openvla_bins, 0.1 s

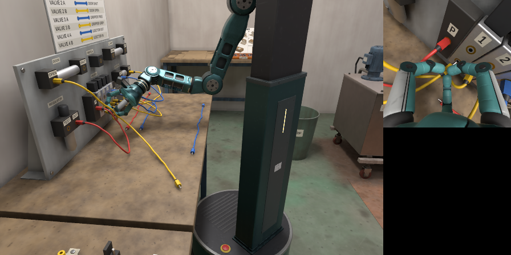R -339 -64 1078, -79 61 -1, -25 -31 92, 10, tips 0 -14 138, 8 5 134, -14 8 138. Base. Camera 1290, -2 -91 -42

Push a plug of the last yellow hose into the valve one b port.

127 128 127 128 128 128 0 128 128 128 126 127 128 128 128 128 128 128 128
